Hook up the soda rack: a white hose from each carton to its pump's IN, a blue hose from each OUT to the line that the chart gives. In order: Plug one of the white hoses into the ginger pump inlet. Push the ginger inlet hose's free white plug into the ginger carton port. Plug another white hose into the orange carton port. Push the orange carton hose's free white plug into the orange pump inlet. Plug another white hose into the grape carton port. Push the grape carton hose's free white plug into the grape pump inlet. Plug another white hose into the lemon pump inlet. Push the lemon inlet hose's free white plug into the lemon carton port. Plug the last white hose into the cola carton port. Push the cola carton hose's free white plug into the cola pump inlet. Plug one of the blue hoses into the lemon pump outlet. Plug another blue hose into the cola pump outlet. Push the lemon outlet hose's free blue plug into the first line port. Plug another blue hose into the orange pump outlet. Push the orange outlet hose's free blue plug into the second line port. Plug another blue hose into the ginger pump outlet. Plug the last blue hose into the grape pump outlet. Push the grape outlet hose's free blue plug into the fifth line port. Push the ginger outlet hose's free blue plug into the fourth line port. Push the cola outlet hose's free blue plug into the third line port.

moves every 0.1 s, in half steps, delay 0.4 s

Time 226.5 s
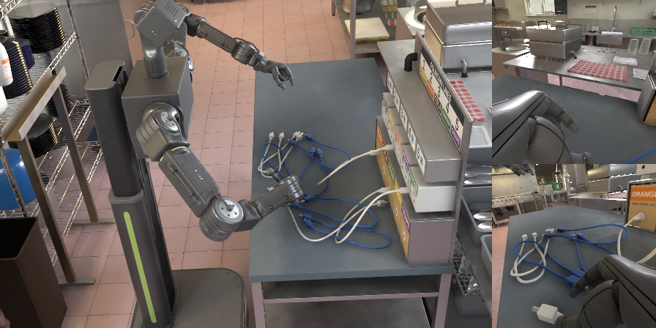C534 R503785637450568554573500568015t512520604i513558605m505537563r492533555l482533550e462737542 L517739734541576450422500437017t513481604i513440605m505463562r492466556l482467550e417681774

R483526514i500501500
R489522509
R493520505
hold
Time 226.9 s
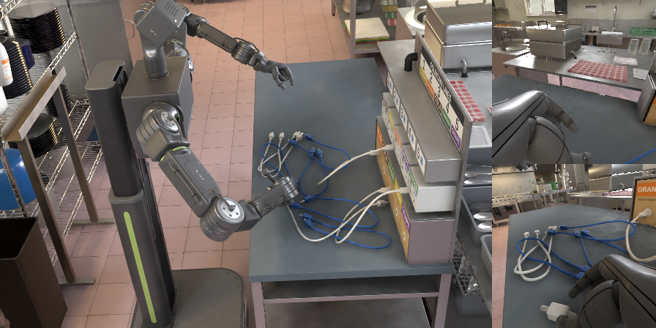C534 R499788641450568554574500568014t513521604i513558605m505537563r492533555l482533550e462738544 L517739734541576450422500437017t513481604i513440605m505463562r492466556l482467550e417681774

hold
hold
hold
Rt500503500i500498500
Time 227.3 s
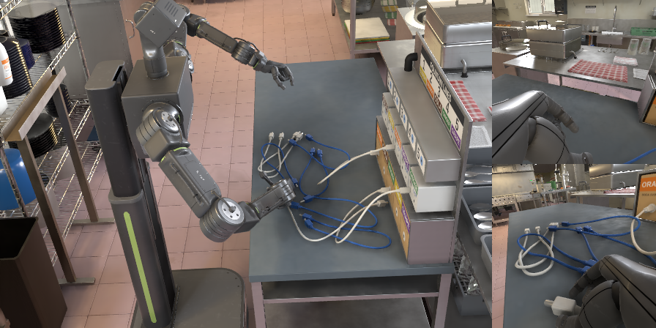C534 R498792643451568554574500567014t513521604i513558605m505537563r492533555l482533550e462740545 L517739734541576450422500437017t513481604i513440605m505463562r492466556l482467550e417681774

Rt500505500i500496500
Ri500496500
Rt500504500i500495500
Rt500504500i500495500
Rt500504500i500495500
Rt501505498i501494498m500500499
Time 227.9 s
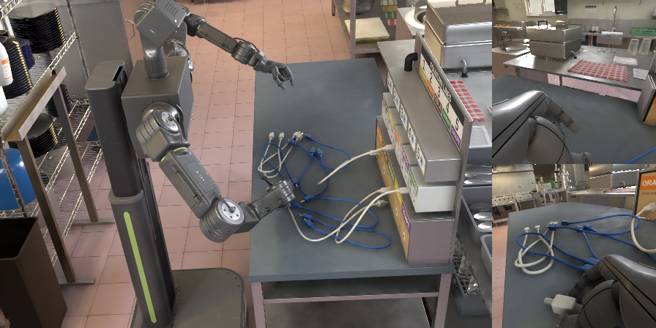C534 R498792643451568554574500567011t513523604i513557605m505537563r492533555l482533550e462741545 L517739734541576450422500437017t513481604i513440605m505463562r492466556l482467550e417681774

Rt502516494i503484494m500500497r500501498l500500498
Rt503525489i504476489r500500497
Rt503527488i504475488m500500497l501500498
Ri504474487m500500497r500500498l501501498
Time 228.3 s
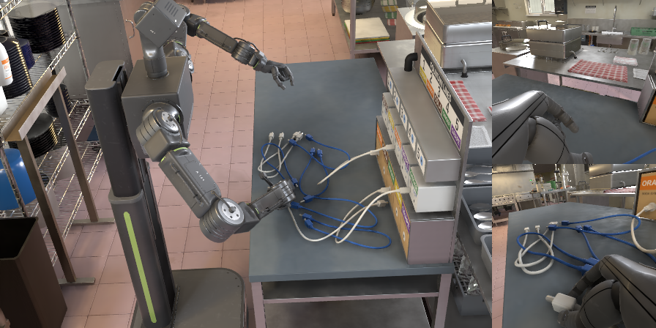C534 R498792643451568554574500567006t512526605i513553606m505537563r492533555l482533550e462741545 L517739734541576450422500437017t513481604i513440605m505463562r492466556l482467550e417681774

Rr500500498
Rm500500497r500500498l500500498
Rt505526488r500500498l500500498
hold
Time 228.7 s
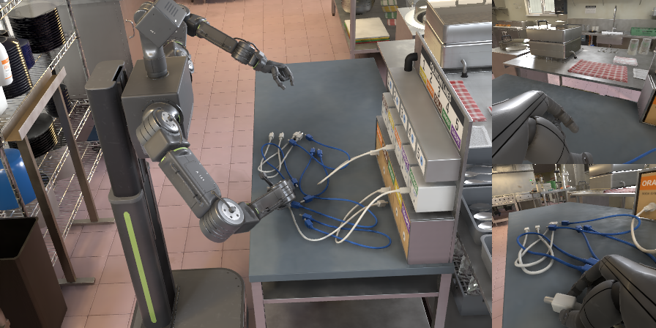C534 R498792643451568554574500567003t512528604i515552605m505537560r492534553l482533548e462741545 L517739734541576450422500437017t513481604i513440605m505463562r492466556l482467550e417681774

Rm500500498r499500498l500500498
hold
R498496500
R498480500m500501498r500501499l500501499
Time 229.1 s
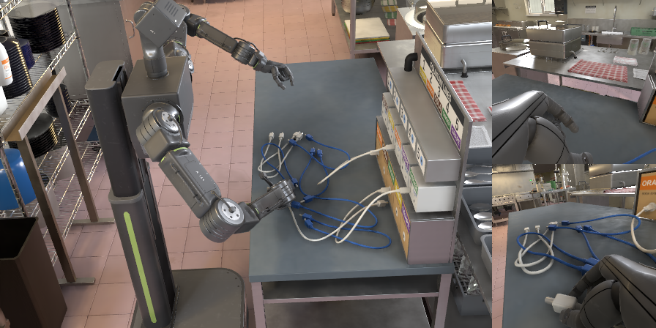C534 R498792643451568554574500567003t512528604i513551605m505537556r492534550l483533545e462741545 L517739734541576450422500437017t513481604i513440605m505463562r492466556l482467550e417681774

R498460498
R499436494500504502500
R499422488500508504500
R501422476501514506500
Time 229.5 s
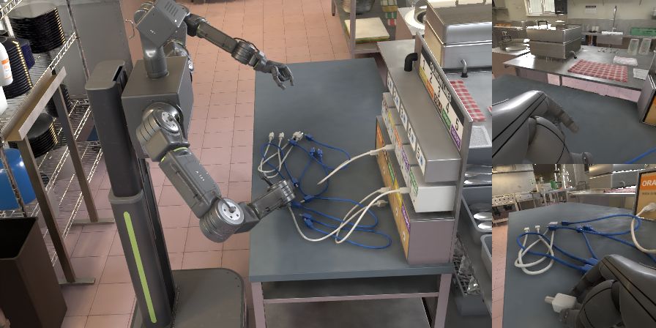C534 R498792643451568554574500567003t512528604i513552605m505537554r491533548l482533544e462741545 L517739734541576450422500437017t513481604i513440605m505463562r492466556l482467550e417681774

R502430462501522508500r500501499l500501500e487448455
R504448449499530510500
R507462439499536512500
R511472434497538512500
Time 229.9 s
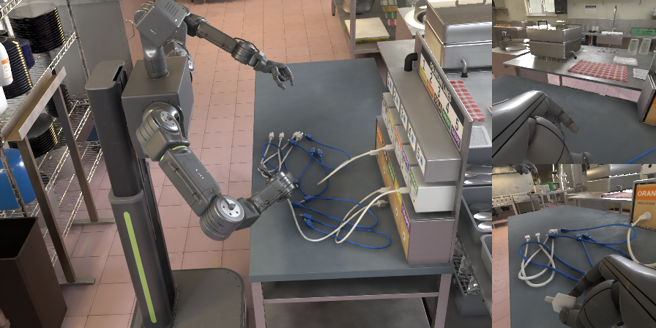C534 R498783642452568555576501565004t512528604i513552605m505538553r492534548l482534543e462737543 L517739734541576450422500437017t513481604i513440605m505463562r492466556l482467550e417681774

R510478432498540514500
R508478433498542514500
R509476435498542514500
R507476435500542514500
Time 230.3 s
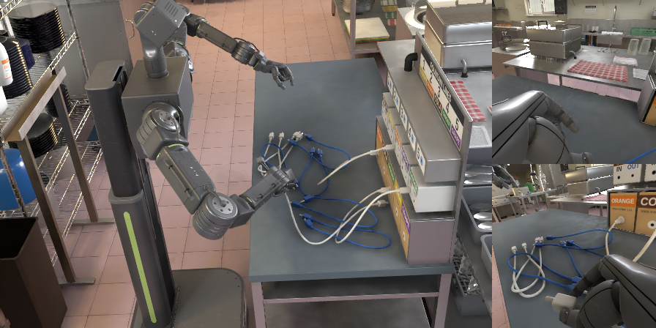C534 R499774634458566562585505552004t512528604i513552605m505538553r492535547l482535543e459729535 L517739734541576450422500437017t513481604i513440605m505463562r492466556l482467550e417681774

R506476433500542514500
R504478433498542514500
R506478433498542514500
R505478437498542514500
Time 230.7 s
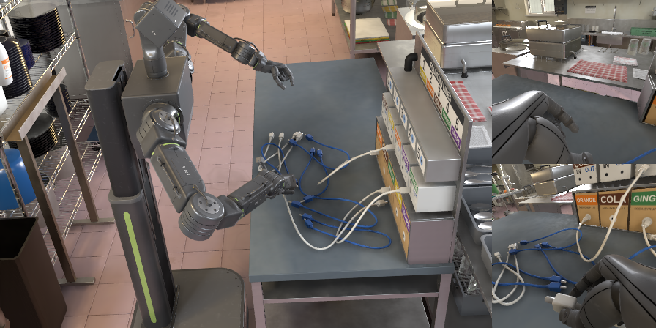C534 R501771624468564570594513531004t512528604i513552605m505538553r492535547l482535543e452723528 L517739734541576450422500437017t513481604i513440605m505463562r492466556l482467550e417681774

R507478437497542512500
R507478437497542512500
R509476435498542514500
R509476435498542514500
